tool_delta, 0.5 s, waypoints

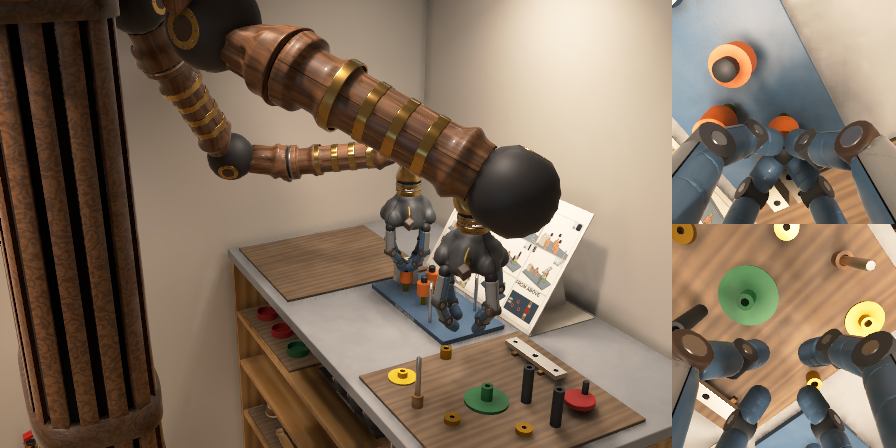R 240 666 1223, 0 100 0, -47 0 88, 40, tips 0 -30 179, 30 0 179, 0 30 179, -30 0 179. L 165 739 1633, 0 100 0, -75 0 -66, 9, tips 0 14 177, 14 0 177, -1 -15 177, -15 1 177. Base. Camera 826, 0 36 93, 100 1 0

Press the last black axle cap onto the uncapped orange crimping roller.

R479562538500500472499t500500500i500500500m500500500r500500500 L500499502500500500508t500504500i504500500m500495500r496500501 B500500500
